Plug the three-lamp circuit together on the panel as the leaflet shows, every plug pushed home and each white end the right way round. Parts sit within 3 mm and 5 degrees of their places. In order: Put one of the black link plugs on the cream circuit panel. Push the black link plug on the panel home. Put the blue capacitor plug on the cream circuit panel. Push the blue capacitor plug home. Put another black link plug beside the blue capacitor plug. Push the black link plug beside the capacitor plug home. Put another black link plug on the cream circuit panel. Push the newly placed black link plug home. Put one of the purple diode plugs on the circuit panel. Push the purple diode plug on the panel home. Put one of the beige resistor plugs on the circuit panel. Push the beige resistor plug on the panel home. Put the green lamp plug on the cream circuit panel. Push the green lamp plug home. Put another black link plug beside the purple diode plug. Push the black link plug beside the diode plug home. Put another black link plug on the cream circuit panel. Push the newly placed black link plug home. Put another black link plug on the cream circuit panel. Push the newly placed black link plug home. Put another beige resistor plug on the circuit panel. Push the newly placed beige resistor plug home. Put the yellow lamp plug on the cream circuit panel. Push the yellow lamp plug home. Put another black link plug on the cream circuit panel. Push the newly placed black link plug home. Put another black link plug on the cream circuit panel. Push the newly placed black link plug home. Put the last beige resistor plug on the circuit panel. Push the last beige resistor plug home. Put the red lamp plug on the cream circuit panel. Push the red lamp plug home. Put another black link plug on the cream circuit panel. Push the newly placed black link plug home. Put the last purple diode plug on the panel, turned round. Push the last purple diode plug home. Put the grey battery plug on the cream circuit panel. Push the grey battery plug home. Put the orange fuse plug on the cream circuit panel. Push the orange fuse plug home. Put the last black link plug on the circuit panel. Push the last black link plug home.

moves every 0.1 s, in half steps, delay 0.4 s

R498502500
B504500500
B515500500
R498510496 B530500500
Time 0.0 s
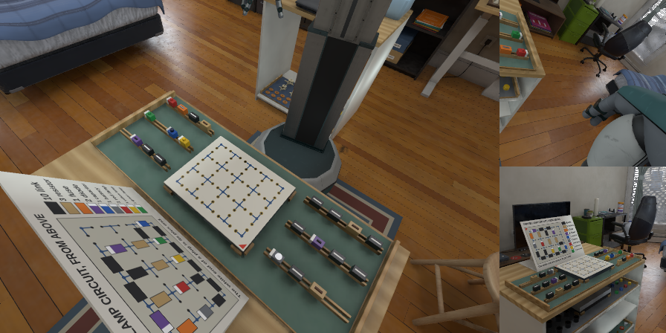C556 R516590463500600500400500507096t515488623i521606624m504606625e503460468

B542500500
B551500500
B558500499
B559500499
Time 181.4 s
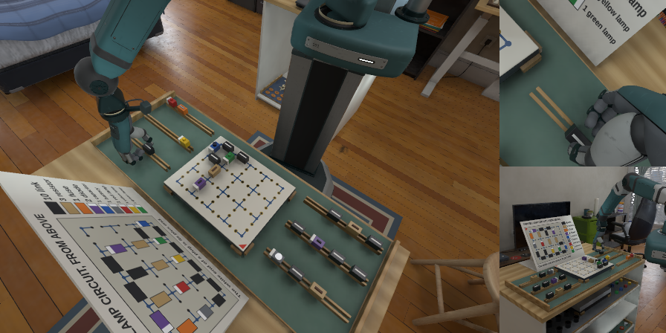C556 R436637359534580549454560435013t517546620i523572599m505575605e490524384

Rt500504499
hold
Rt501504499
Rt502502500
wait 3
R507522505
R507518505t500502500
R504512503
R504504503t500501500
R504498503
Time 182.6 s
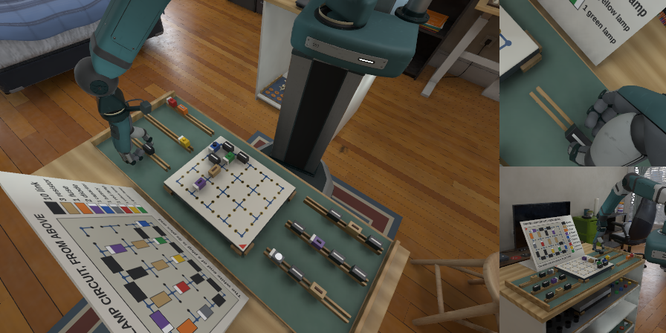C556 R435638359534580549454560435013t517545621i523572599m505575605e490524384

R502494502
R500496500
R500502500
R500506500
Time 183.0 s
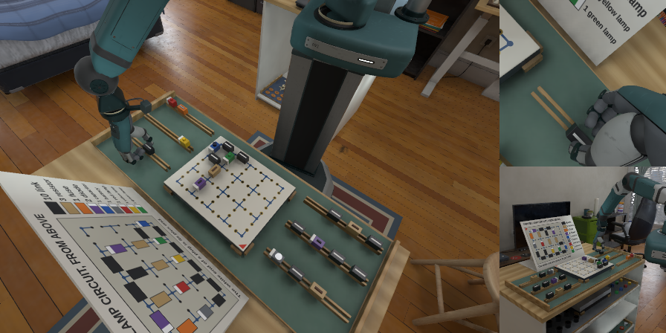C556 R436637359535580550454561435012t517546621i523572599m505575605e490523384

hold
hold
Rt498496501
Rt498493503
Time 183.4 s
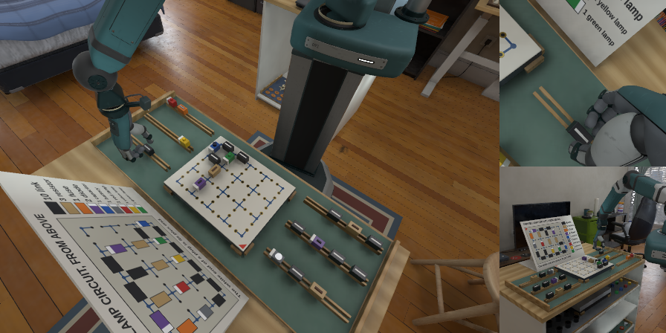C556 R436635359535579550454561435012t517547621i523572599m505575605e491521385

Rt498492503
hold
Rt500496501
hold
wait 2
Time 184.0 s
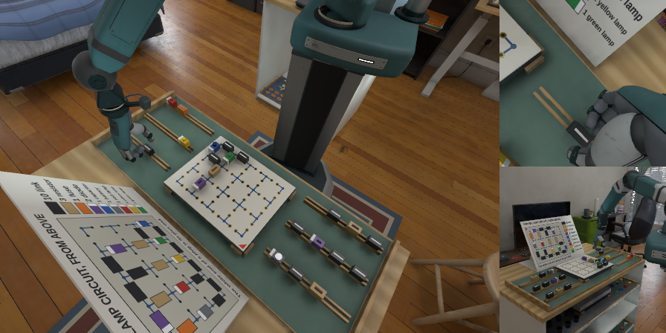C556 R436635359535579550454561435019t515540623i523572599m505575605e491521385

hold
R498508498
R498510498
R500516498
R500520498
R498522498
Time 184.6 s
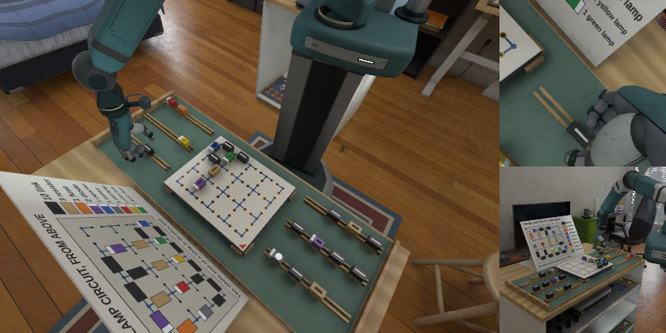C556 R436635359535579550454561435021t515537624i523572599m505575605e490522385

R498524500
R502524500
R502518500
R502512502
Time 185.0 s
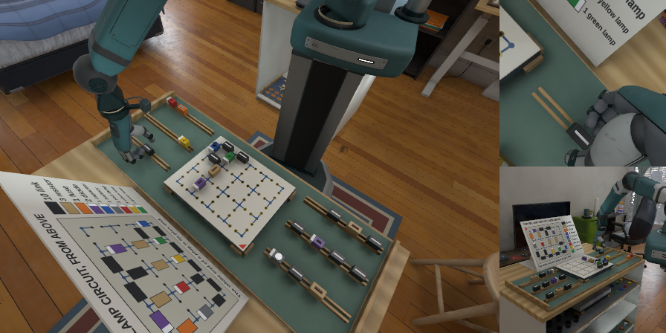C556 R436637359535579550454561435021t515537624i523572599m505575605e490524384

R502510502
R502510502
hold
hold
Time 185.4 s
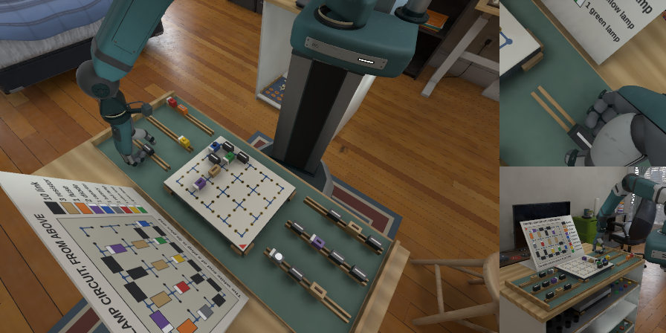C556 R436639359535579550454561435021t515537624i523572599m505575605e490525384

hold
Rt501509497
Rt502510497
Rt502510497
Rt502509496
Rt502509496
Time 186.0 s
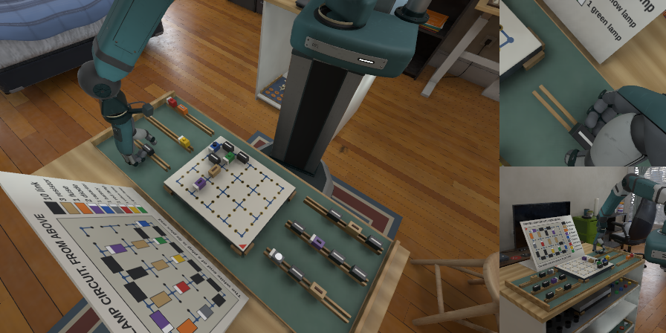C556 R436639359535579550454561435017t516541623i523572599m505575605e490525384

Rt501510495
hold
Rt501509495
hold
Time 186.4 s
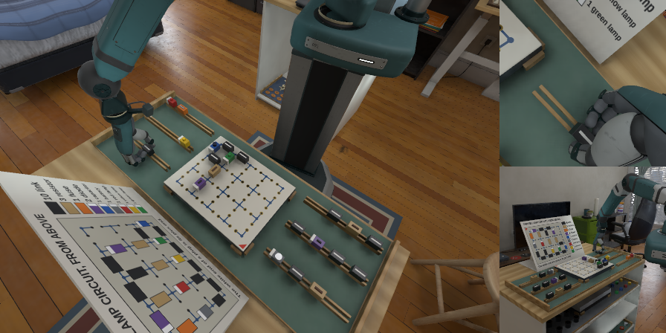C556 R436639359535579550454561435011t517548621i523573599m505575605e490525384

Rt502509496m500498500
hold
hold
hold
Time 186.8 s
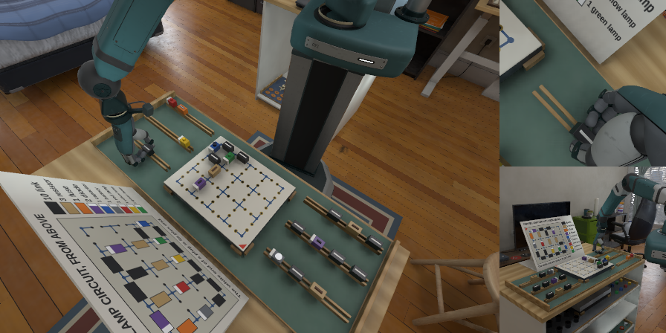C556 R436639359535580550454561435011t517548620i523573599m505576605e490525384

R500508502
R500504502
R500500500
R500496500
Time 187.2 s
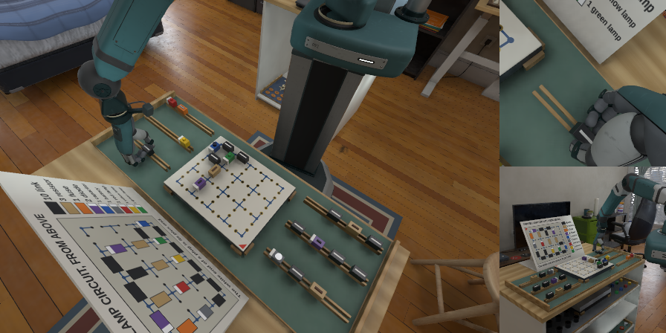C556 R436639359535580550454561435011t517548620i523573599m505576605e490525384

R500492500
R500488500
R502484500
R504480498
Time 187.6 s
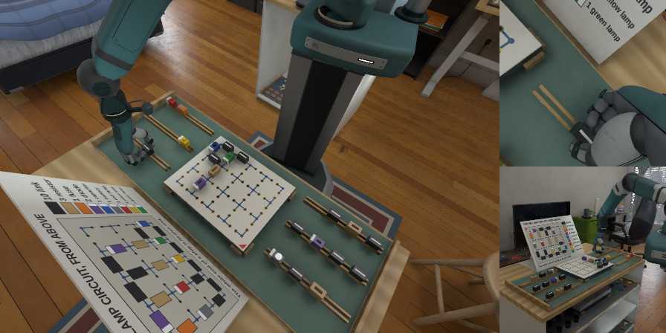C556 R436638359535580550454561435011t518549620i523574599m505576605e490524384

R505480495
R513480488
R522480479
R532484470
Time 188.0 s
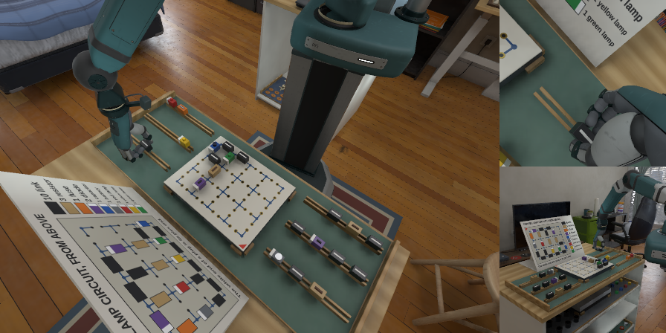C556 R437632359535580550454561435011t518549620i523574599m505576605e491520385

R539488461
R547490456
R553494453
R554498451
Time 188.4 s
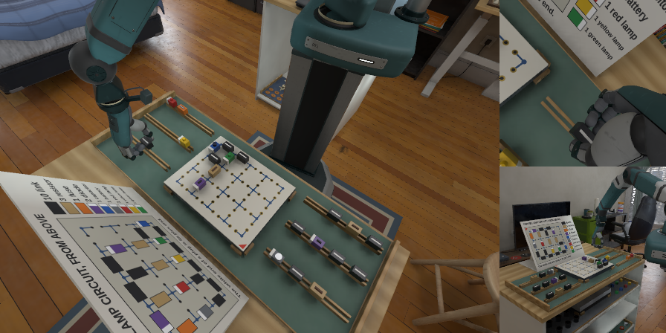C556 R442626354535580550454561435011t518549620i523574599m505576605e494514383

R554504451
R552506449
R552508449
R552510451500498500500
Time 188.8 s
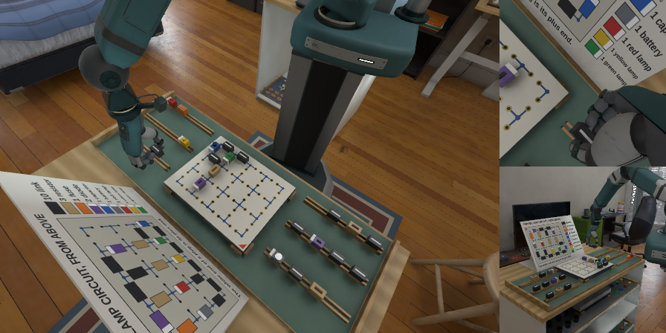C556 R452624344535580550454561435011t518549620i523574599m505576605e501509377

R550510451
R548508452
R547506454
R544508462
